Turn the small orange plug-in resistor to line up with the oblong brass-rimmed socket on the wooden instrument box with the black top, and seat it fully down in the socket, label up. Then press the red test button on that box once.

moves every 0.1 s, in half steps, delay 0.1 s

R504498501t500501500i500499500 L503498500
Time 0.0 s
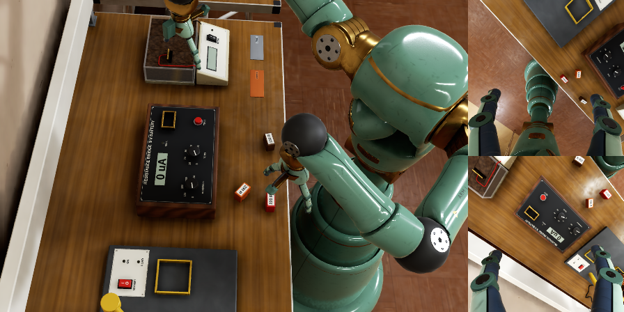C558 R485705438500600500570500428083t500451596i500549597e522674488 L535704359500600500430500572083t500550596i500451597e584688329

R504510501500504500500t500509500i500488500
R504528501500512500500t500512500
R507548498500522500500t500511500i500489500
R510564496500530500500t500507501i500494501
R514574491500536500500t500520500i500469496
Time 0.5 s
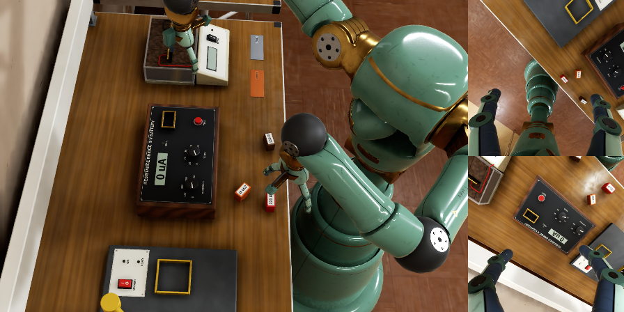C558 R486713438500600500561500421063t500463597i500537597e522676489 L535704359500600500430500572083t500550596i500451597e584687329

R517576488500538503500t500499499i500498499
R521576484500538503500t500496499
R525576480500538500500t500492499
R529574475499538499500
R535570472500538500500i500503500
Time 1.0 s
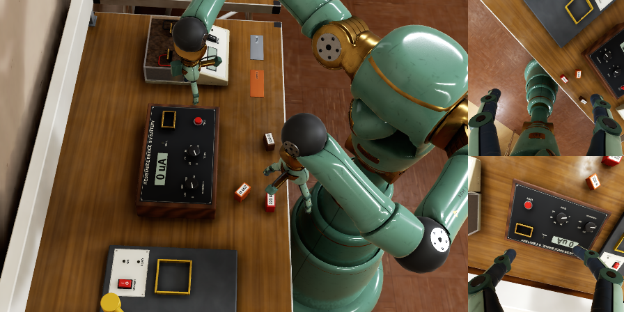C558 R490733434500600500530500405056t500465597i500532597e520681489 L535704359500600500430500572083t500550596i500451597e584687329

R539566468500538500500
R543564464499538501500
R547560462499538501500
R550556459500538500500
R553552456500538500500
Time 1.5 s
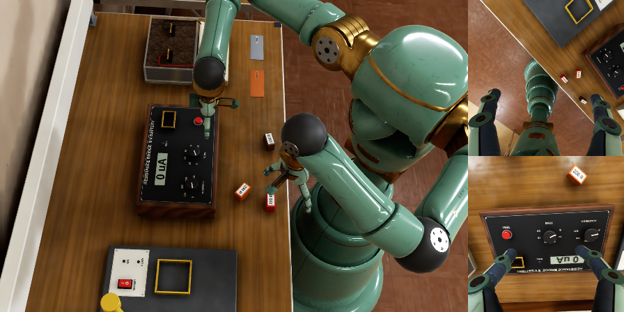C558 R500751424500600500496500400058t500465597i500534597e515697486 L535704359500600500430500572083t500550596i500451597e584687329

R554550455500538500500
R554550455500538500500
R551552455501538501500
R549554458501538501500
R546558461500538500500
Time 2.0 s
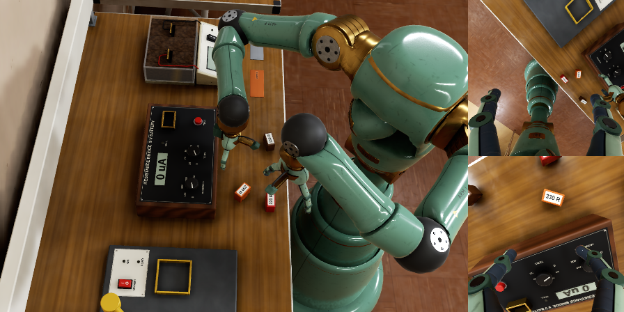C558 R514765412500600501462500407058t500465597i500534597e515724476 L535704359500600500430500572083t500550596i500451597e584687329

R539560468500536500500
R532560478500532500500
R522554485499524501500
R514544491499514501500
R508528497
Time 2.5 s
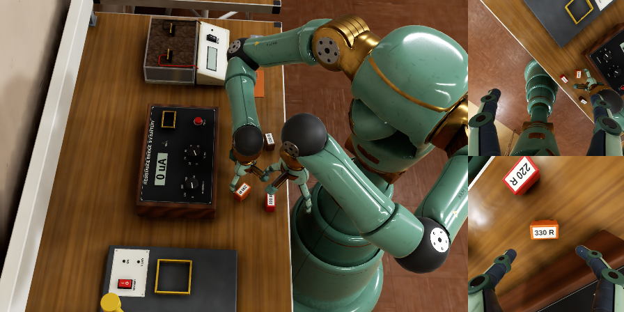C558 R521781405500600500438500421058t500465597i500534597e521739469 L535704359500600500430500572083t500550596i500451597e584687329

hold
hold
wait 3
R503496500
hold
hold
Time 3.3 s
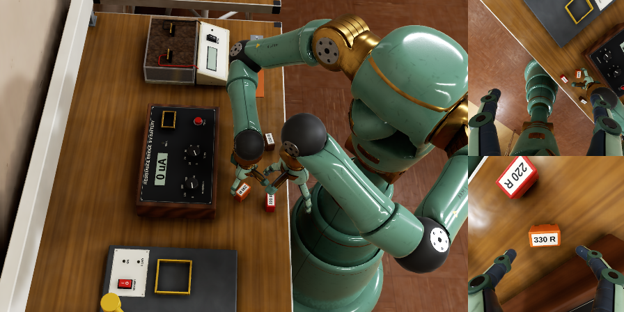C558 R522783405500600500437500422058t500465597i500534597e522741468 L535704359500600500430500572083t500550596i500451597e584687329

R503502500
R504514501
R503526503
R501530501
R503528500
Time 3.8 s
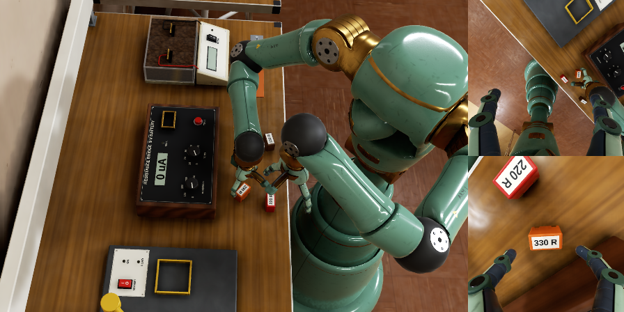C558 R522786405500600500437500422058t500465597i500534597e523741469 L535704359500600500430500572083t500550596i500451597e584687329

R504524501
R503520500
hold
R503502500
hold
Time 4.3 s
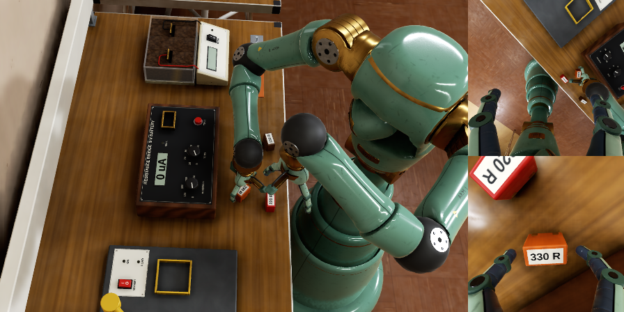C558 R522792405500600500437500422058t500465597i500534597e524743468 L535704359500600500430500572083t500550596i500451597e584687329

hold
Rt500507500i500494500
Rt500513500i500488500
Ri500488500
Ri500490500
Rt500500499i500498500
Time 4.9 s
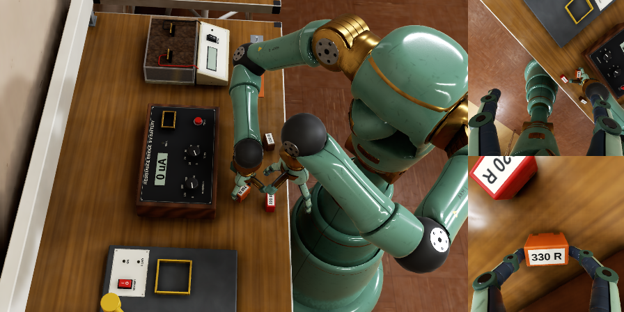C558 R522792405500600500437500422038t500476597i500525597e524743468 L535704359500600500430500572083t500550596i500451597e584687329

Rt500510497i500475492
Rt500527488i500458473
Rt500537476i500454454
R503494500t500537477i500457459
R503476500t500539475i500456459
R503452500500498500500t500536479i500456463
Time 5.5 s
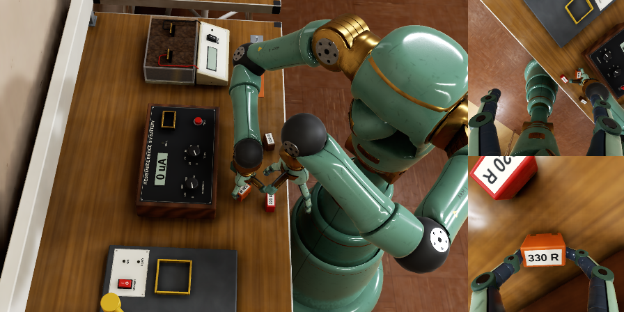C558 R522792405500600500437500422033t500476596i500520596e524743468 L535704359500600500430500572083t500550596i500451597e584687329

R501424499500490500500t500535480i500457465
R500404500500482500500t500535481i500457467
R485398513500478500500t500534482i500458468
R467408532500474500500t500533483i500458469
R446440553500474500500t500532484
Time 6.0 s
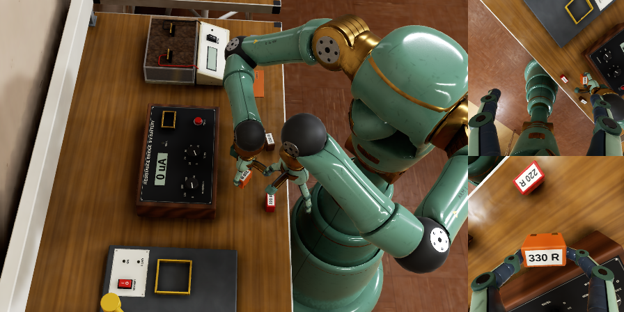C558 R521772406500600500446500416033t500476596i500520596e518736469 L535704359500600500430500572083t500550596i500451597e584687329

R429472565500474500500i500458470
R421488571500474500500
R418494571500474500500t500531485i500459471
R419496572501474501500i500459472
R421496574501474501500t500530486
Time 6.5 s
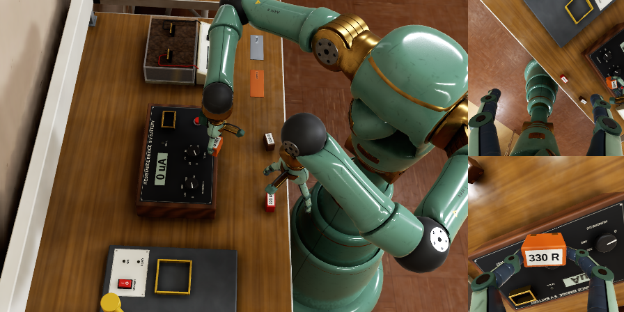C558 R502764423500600500468500405033t500476596i500520596e515711484 L535704359500600500430500572083t500550596i500451597e584687329

R421494574500474500500
R419496570500474500500
R426502562501476501500
R439510555500478500500
R458518540500484500500
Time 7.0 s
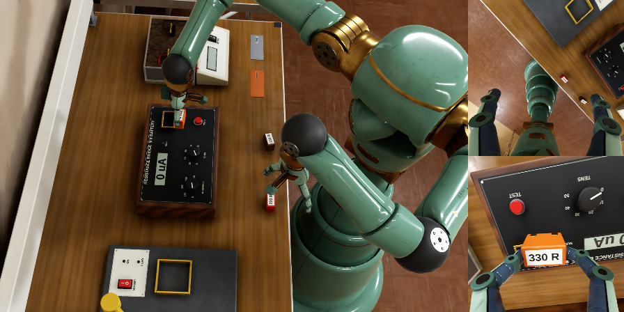C558 R480764441500600500491500400033t500476596i500520596e515693486 L535704359500600500430500572083t500550596i500451597e584687329

R476522525500490500500
R492516511
hold
hold
hold
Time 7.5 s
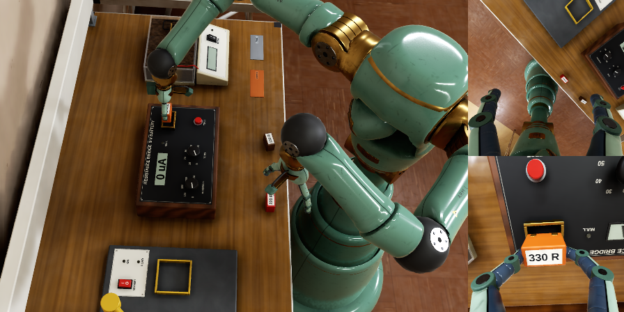C558 R473768447500600500499500400033t500476596i500520596e515698486 L535704359500600500430500572083t500550596i500451597e584687329

hold
hold
R506496500
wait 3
R504500501
R506506503
R506508503
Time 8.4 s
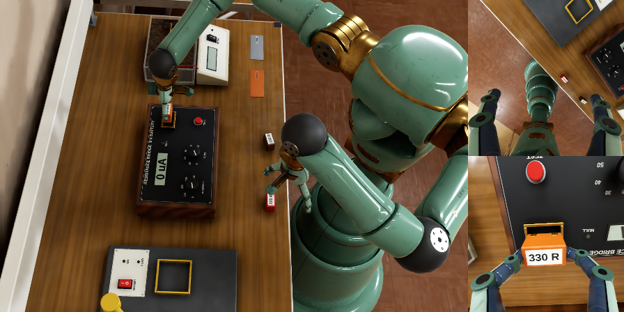C558 R474768447500600500499500400033t500476596i500520596e515697486 L535704359500600500430500572083t500550596i500451597e584687329

R504508501
R504510501
R503510503
R503508503
R503508503
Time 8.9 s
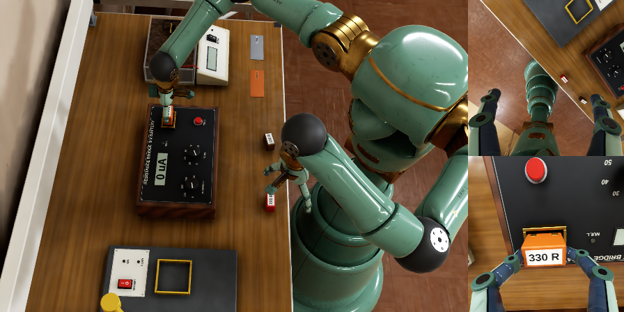C558 R474771447500600500499500400033t500476596i500520596e515700486 L535704359500600500430500572083t500550596i500451597e584687329

R503510503
R503508500
R503508500
R504508501
R504506501
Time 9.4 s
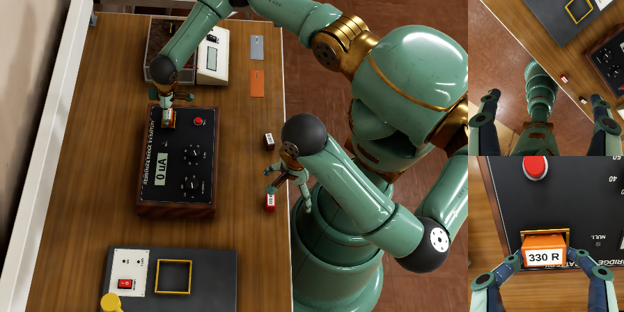C558 R474774448500600500499500400033t500476596i500520596e516703486 L535704359500600500430500572083t500550596i500451597e584687329

R503504500
R504498501
hold
hold
hold
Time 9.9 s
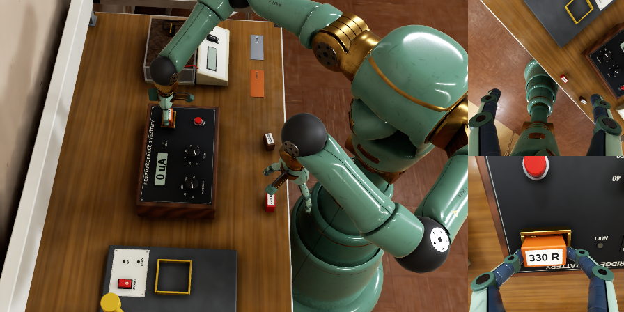C558 R474775448500600500499500400033t500476596i500520596e516704486 L535704359501600500430500572083t500550596i500451597e584688329

hold
R503498500
Rt500527489i500463478
Rt500512498i500482495
Rt500499500i500500501
Rt500497500i500502500
Rt500496500i500504500
Rt500493500i500509500
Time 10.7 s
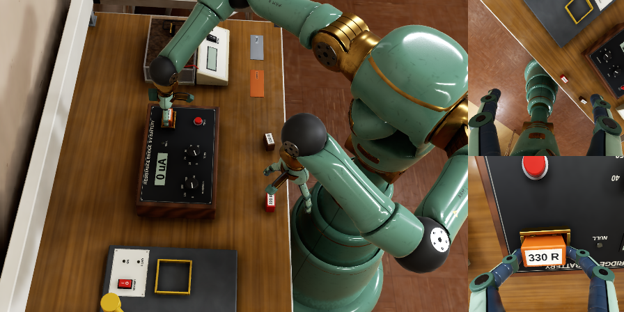C558 R474775448500600500499500400038t500474596i500522597e516704486 L535704359500600500430500572083t500550596i500451597e584687329

Ri500509500
Rt500498500i500506500
hold
R504492501
R504484501
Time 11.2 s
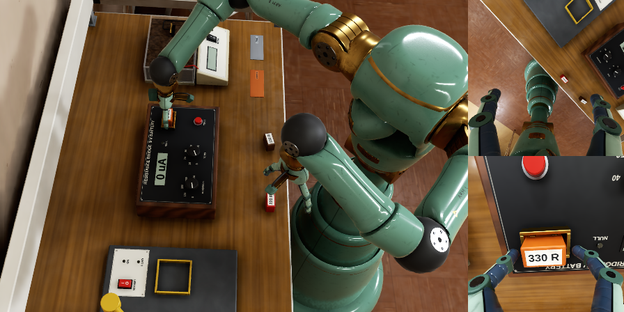C558 R474775448500600500499500400052t500468596i500531597e516704486 L535704359500600500430500572083t500550596i500451597e584687329

R504476501
R504470501
R504474501
hold
hold
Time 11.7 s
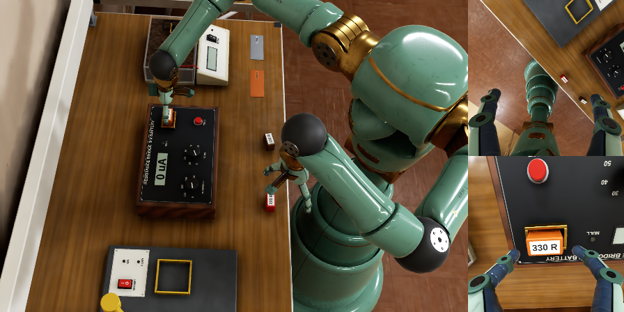C558 R474770448500600500499500400051t500469596i500531597e515698486 L535704359500600500430500572083t500550596i500451597e584687329

hold
R518496501t500510500i500490500
R537494502t500512500i500488500
R559494502t500511500i500488500
R572498503t500511500i500488500
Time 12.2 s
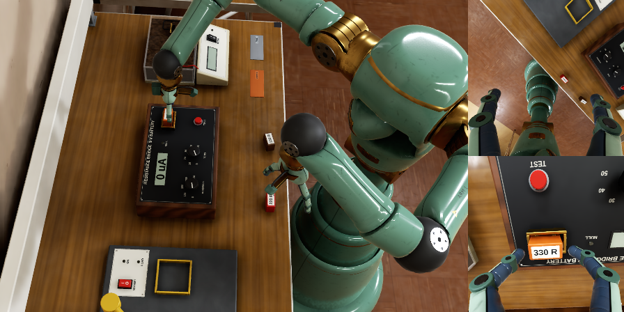C558 R477769448500600500499500400038t500476596i500525597e515692486 L535704359501600500430500572083t500550596i500451597e584687329

R572510503t500511500i500488500
R561522503t500511497i500484494
R537526502t500503500i500496500
R518524501t500510496i500485493
R508514500t500521487i500473479
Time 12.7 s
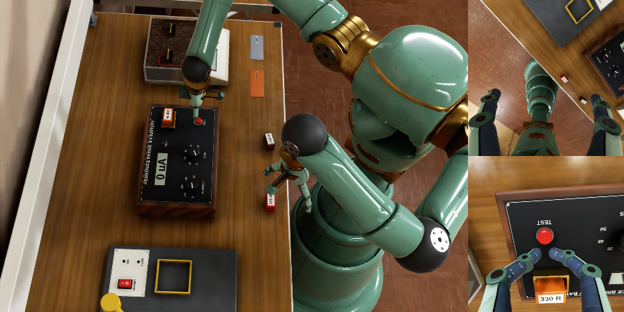C558 R492773448500600500499500400005t500491595i500507594e516684485 L535704359500600500430500572083t500550596i500451597e584687329

R504504498t500504499i500493498
Rt500512493i500483489
Rt500496503i500508505
R501498501t500500503i500502504
R501502501t500501502
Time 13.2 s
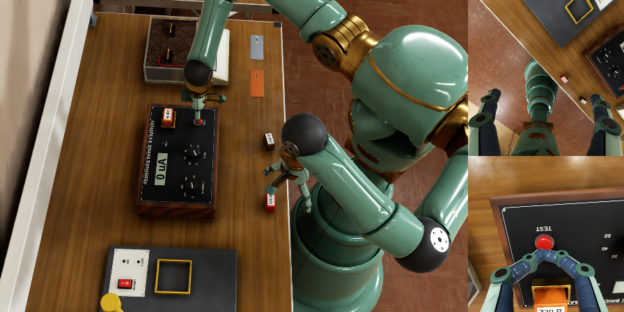C558 R493775448500600500499500400000t500494594i500501593e516686485 L535704359500600500430500572083t500550596i500451597e584687329

R501508501t500504500i500498501
R503510500t500503499i500497499
R503510500t500508496i500489494
R504510501t500513493i500481488
R503510503t500516490i500477484
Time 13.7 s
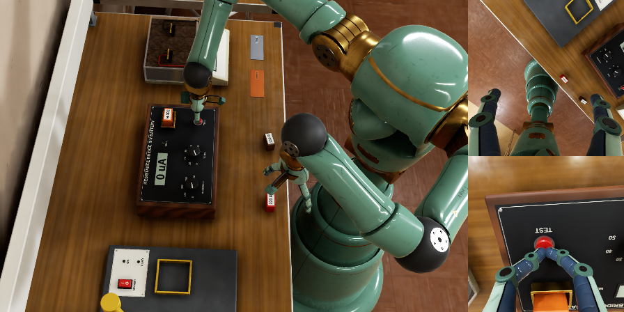C558 R493777448500600500499500400000t500496596i500503597e515689486 L535704359500600500430500572083t500550596i500451597e584687329

R504508501
R503498500
hold
hold
hold
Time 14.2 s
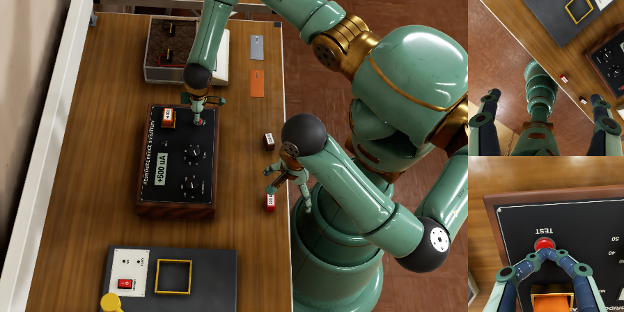C558 R493778448500600500499500400000t500497595i500502596e515689486 L535704359501600500430500572083t500550596i500451597e584688329

hold
hold
R504478501
R504460501
R503468500
R501486499i500478485
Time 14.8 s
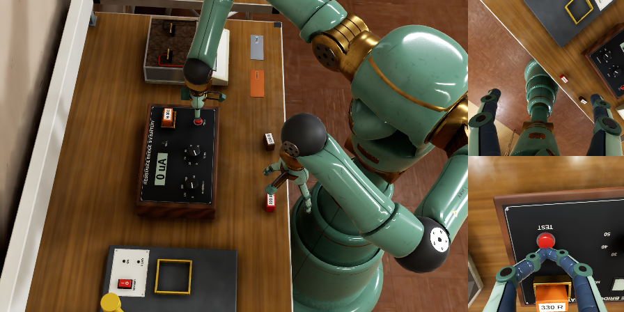C558 R493773448500600500499500400000t500497595i500503596e516685485 L535704359500600500430500572083t500550596i500451597e584687329

R501496501
hold
R503494500t500514492
R503474500t500504497i500489493
R503454500t500483502i500513501
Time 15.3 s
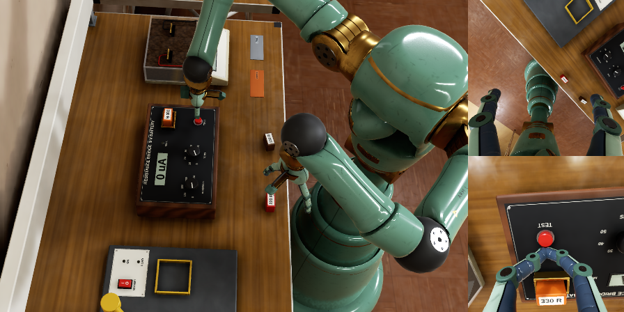C558 R493772448500600500499500400000t500497595i500503596e516683485 L535704359501600500430500572083t500550596i500451597e584687329

R503442500t500469501i500531501
R501440501t500470501i500533502
R503448500t500481499i500524500
R503460500
R503478500
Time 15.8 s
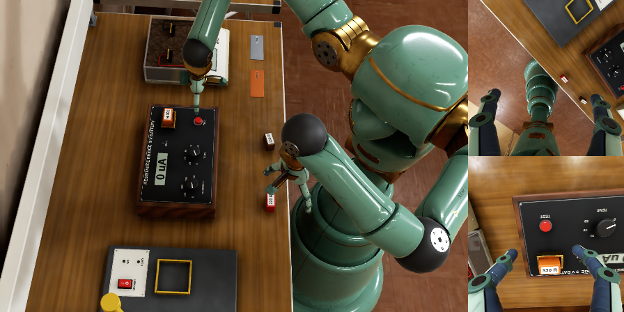C558 R492758448500600500499500400056t500465597i500533598e520671484 L535704359500600500430500572083t500550596i500451597e584687329

hold
hold
hold
hold
hold
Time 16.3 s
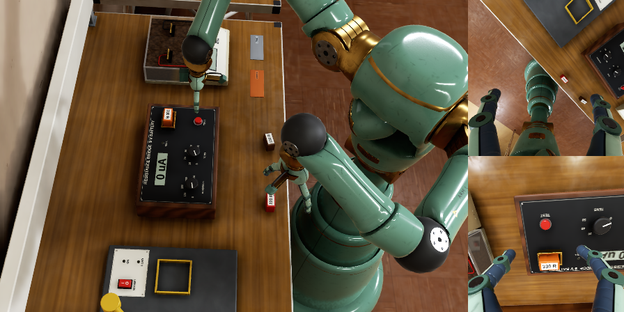C558 R492756448500600500499500400060t500464596i500535597e521669484 L535704359501600500430500572083t500550596i500451597e584687329

hold
hold
hold
hold
hold
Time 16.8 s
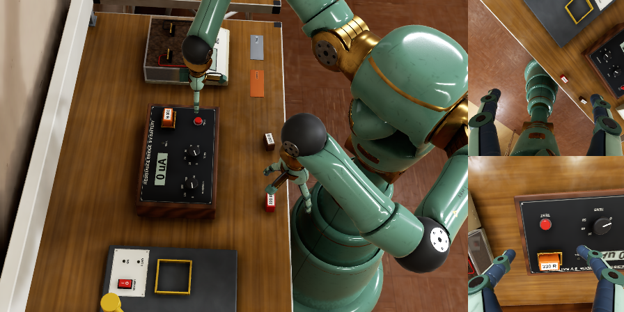C558 R492756448500600500499500400060t500464596i500535597e521669484 L535704359500600500430500572083t500550596i500451597e584687329

done
